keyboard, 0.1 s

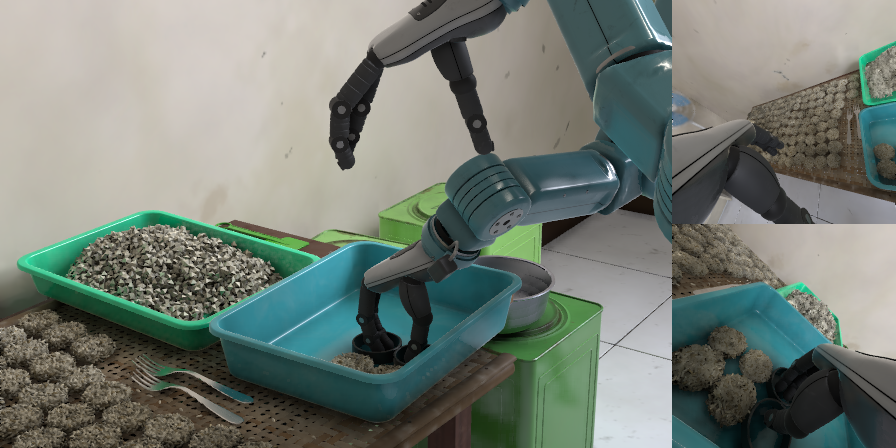R 54 568 1128, 0 100 -1, -79 0 62, 25, tips 15 27 125, 21 67 125, 4 66 125. L 59 265 900, 0 100 0, 99 0 13, 96, tips 15 12 123, 21 -106 124, 4 -106 125. Camera 1055, -1 35 94, 100 2 0

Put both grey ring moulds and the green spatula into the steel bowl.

R> x9
